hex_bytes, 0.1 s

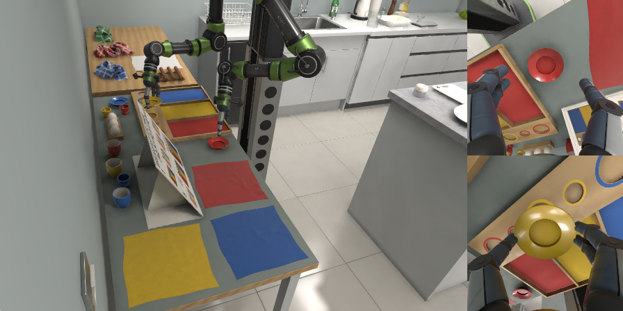R -336 777 1451, 1 100 0, 15 0 99, 87, tips 0 -53 146, 12 51 147, -12 51 147. L 11 769 1255, 0 100 0, -15 0 -99, 113, tips 0 65 146, 12 -64 147, -12 -64 147. Base. Camera 1685, 5 60 80, 100 -8 0

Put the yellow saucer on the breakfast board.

7FD8047FE8008008006E28008008008008008008008008008067FE7FD8008008001BB80080080080080080080080080083D7FF7FF
